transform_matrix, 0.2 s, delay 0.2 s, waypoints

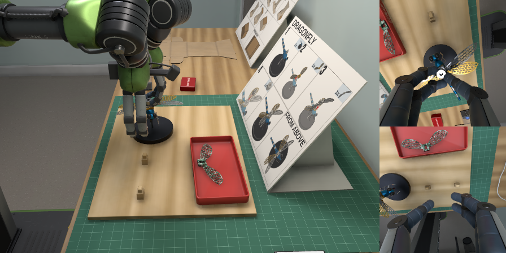R 490 -226 159, 0 0 -100, -1 -100 0, 32, tips 0 -25 145, 12 24 147, -12 24 147. L 494 -37 118, 1 0 -100, -93 36 -1, 1, tips 0 10 145, 12 -18 148, -12 2 141. Base. Camera 569 -835 544, 3 84 -54, 100 -4 0
right matrix: 1.000 -0.008 -0.002 0.490 -0.008 -1.000 -0.002 -0.226 -0.002 0.002 -1.000 0.159; gripper: 0.032; thumb: 0.000 -0.025 0.145; index: 0.012 0.024 0.147; middle: -0.012 0.024 0.147
left matrix: -0.364 -0.931 0.006 0.494 -0.931 0.364 -0.003 -0.037 0.000 -0.006 -1.000 0.118; gripper: 0.001; thumb: 0.000 0.010 0.145; index: 0.012 -0.018 0.148; middle: -0.012 0.002 0.141
base: 0.000 0.000 0.000

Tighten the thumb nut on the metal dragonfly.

right matrix: 1.000 -0.008 -0.001 0.490 -0.008 -1.000 -0.001 -0.227 -0.001 0.001 -1.000 0.159; gripper: 0.033; thumb: 0.000 -0.026 0.145; middle: -0.012 0.025 0.147
left matrix: -0.363 -0.932 -0.002 0.493 -0.932 0.363 0.003 -0.037 -0.003 0.003 -1.000 0.117; gripper: 0.000; thumb: 0.000 -0.002 0.140; index: 0.012 0.010 0.133; middle: -0.012 0.002 0.140
